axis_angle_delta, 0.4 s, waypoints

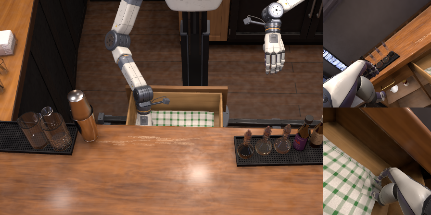R 596 -198 878, -11 0 -99, 99 1 -11, 55, tips 15 34 124, 21 71 125, 4 136 116, -16 131 110, -31 111 98. L 463 311 1203, 34 1 -94, -94 -1 -34, 52, tips 15 -13 124, 21 -81 125, 4 -81 126, -13 -81 122, -28 -82 109. Base. Camera 1639 40 2453, -61 -10 -79, -7 100 -7

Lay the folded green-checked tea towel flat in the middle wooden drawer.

right position: 0.8 0.0 -0.2; thumb: 0.0 0.0 0.0; index: 0.0 0.0 0.0; middle: 0.0 0.0 0.0; ring: 0.0 0.0 0.0; little: 0.0 0.1 -0.1
left gripper: 5.2; thumb: 0.0 0.1 0.0; index: 0.0 0.0 0.0; ring: 0.0 0.1 0.0; little: 0.0 0.0 0.0
base: 0.0 0.0 0.0
